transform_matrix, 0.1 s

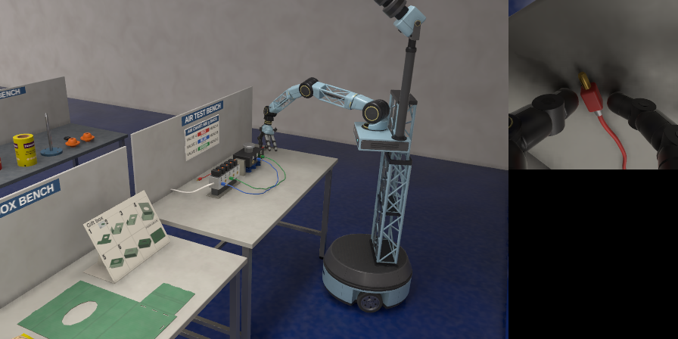R 804 -502 24, 17 13 -98, -64 77 -1, 28, tips 0 -27 175, 30 125 157, 0 24 178, -30 124 157. Base. Camera 537 3015 1247, 9 -92 -37, -99 -10 2
matrix: -0.749 -0.640 0.169 0.804 -0.628 0.768 0.126 -0.502 -0.211 -0.012 -0.977 0.024; gripper: 0.028; thumb: 0.000 -0.027 0.175; index: 0.030 0.125 0.157; middle: 0.000 0.024 0.178; ring: -0.030 0.124 0.157
base: 0.000 0.000 0.000

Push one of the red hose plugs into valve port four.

matrix: -0.757 -0.633 0.162 0.804 -0.621 0.774 0.123 -0.502 -0.204 -0.007 -0.979 0.023; gripper: 0.022; thumb: 0.000 -0.023 0.176; middle: 0.000 0.021 0.178; ring: -0.030 0.124 0.158
